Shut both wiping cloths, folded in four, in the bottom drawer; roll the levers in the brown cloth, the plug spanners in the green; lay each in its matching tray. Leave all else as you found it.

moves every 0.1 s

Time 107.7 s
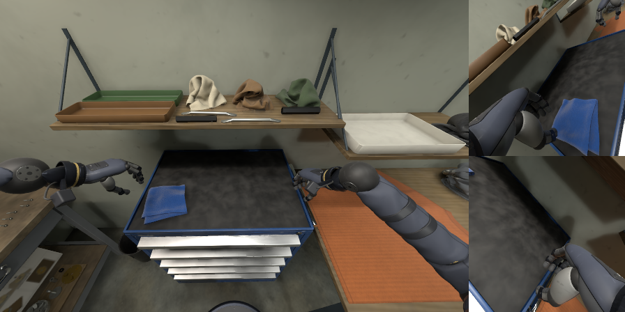C541 R555616334501600500471500596037t515521624i521573626m504573625r487573622l472575609e616595258 L412599329512598516444520419032t515476624i521430626m504430626r487429621l473428609e362518240 E500541

hold
hold
hold
R500499500
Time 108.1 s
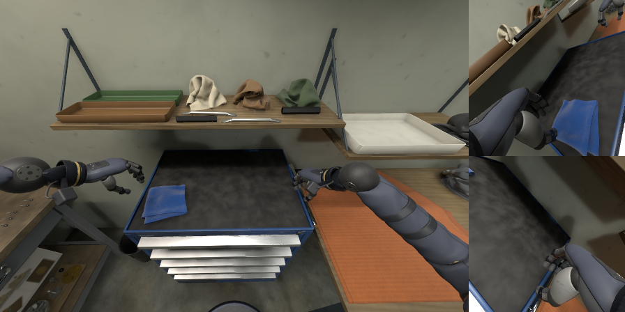C541 R555615334501600500471500596037t515521624i521573626m504573625r487573622l472575609e616595258 L413598330512598516445520419032t515476624i521430626m504430626r487429621l473428609e363518240 E500541

R501496500e500496500 L501496500e500497500
R500490500e500490500 L501490500e500490500
R500483500e500482500 L500483500e500483500
R500477499e500478501 L499477499e500478499
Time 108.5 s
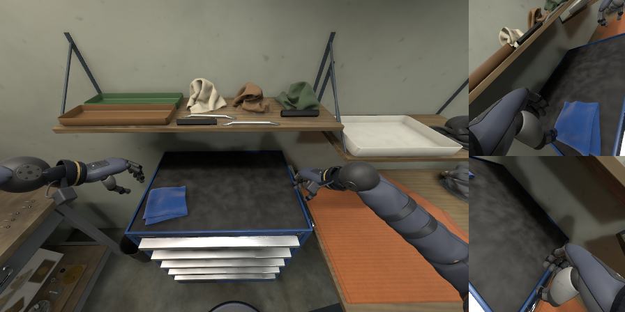C541 R555615334501600500471500596037t515521624i521573626m504573625r487573622l472575609e616595259 L413598330512598516445520419032t515476624i521430626m504430626r487429621l473428609e363518240 E500541

R500472499e500476502 L499472499e501476497
R500474500e500478502 L500475500e500478498
R500479500e500479501 L501479500e500480500
R500481500e500480500 L500481500e500480500
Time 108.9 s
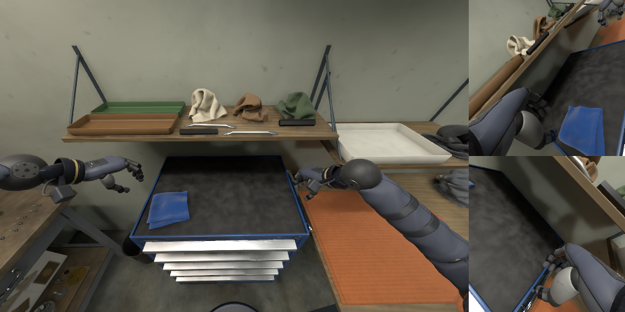C541 R555614334501600500471500596037t515521624i521573626m504573625r487573622l472575609e616594259 L413596330512598516445520419032t515476624i521430626m504430626r487429621l473428609e363517240 E500541

R500480500e500480500 L500480500e500480500
R500480500e500480500 L500480500e500480500
R500481500e500480500 L500480500e500480500
R500481500e500481499 L500481500e500480500
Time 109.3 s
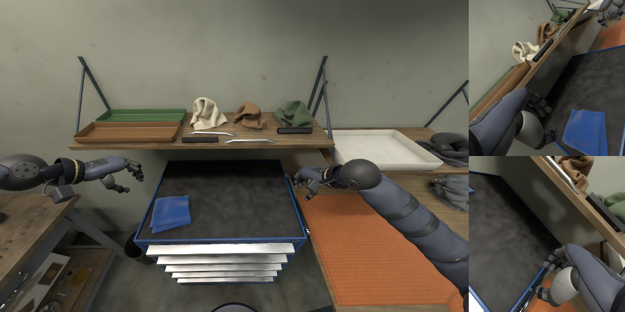C541 R555614334501600500471500596037t515521624i521573626m504573625r487573622l472575609e616593259 L413596330512598516445520419032t515476624i521430626m504430626r487429621l473428609e363516240 E500541

R500481500e500481499 L500481500e500481500
R500482500e500481499 L500482500e499481501
R500487500e500482497 L500487500e499482503
R500494500 L500494500e499490503
